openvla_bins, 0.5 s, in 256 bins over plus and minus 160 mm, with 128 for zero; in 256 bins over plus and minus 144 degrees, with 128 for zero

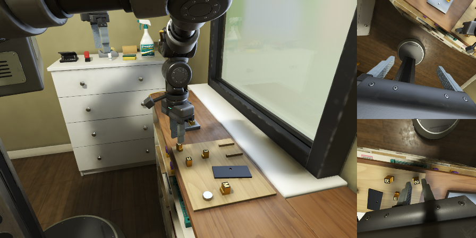R -3 57 690, 2 89 45, -58 -36 73, 26. L -246 -233 690, 2 89 45, 50 39 -78, 110. Camera 424, -2 -89 -45

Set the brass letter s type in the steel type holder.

128 139 133 128 127 127 60 128 128 128 128 128 128 255
